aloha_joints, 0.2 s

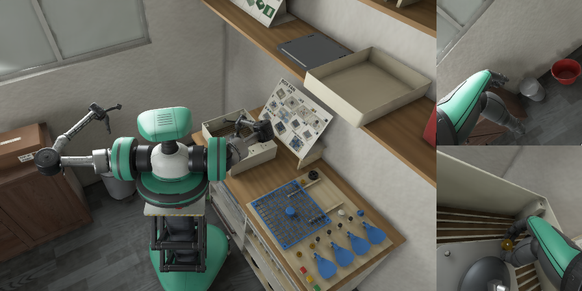R joints 91 51 -121 78 56 -30 63, 602 -333 810, 0 0 -100, 99 -11 0, 26, tips 15 26 125, 24 67 126, 6 68 126, -10 40 66, -22 40 59. L joints 65 113 -49 136 77 -69 58, 365 405 1096, 0 0 -100, -91 -42 0, 96, tips 15 12 123, 21 -106 124, 4 -106 125, -13 -107 122, -28 -104 102. Torso joints 291. Base. Camera -839 -222 2271, 67 1 -74, 1 -100 -1
[1.133, 1.978, -0.854, 2.377, 1.340, -1.208, 1.008, 1.00, 0.015, 0.012, 0.123, 0.021, -0.106, 0.124, 0.004, -0.106, 0.125, -0.013, -0.107, 0.122, -0.028, -0.104, 0.102, 1.587, 0.882, -2.114, 1.354, 0.972, -0.523, 1.098, 0.27, 0.015, 0.026, 0.125, 0.024, 0.067, 0.126, 0.006, 0.068, 0.126, -0.010, 0.040, 0.066, -0.022, 0.040, 0.059, 0.291, 0.000, 0.000, 0.000]

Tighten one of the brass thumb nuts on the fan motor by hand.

[1.133, 1.978, -0.854, 2.377, 1.340, -1.208, 1.008, 1.00, 0.015, 0.012, 0.123, 0.021, -0.106, 0.124, 0.004, -0.106, 0.125, -0.013, -0.107, 0.122, -0.028, -0.104, 0.102, 1.586, 0.886, -2.111, 1.354, 0.977, -0.521, 1.101, 0.06, 0.015, 0.032, 0.125, 0.024, 0.061, 0.126, 0.006, 0.062, 0.126, -0.010, 0.040, 0.066, -0.022, 0.040, 0.059, 0.291, 0.000, 0.000, 0.000]
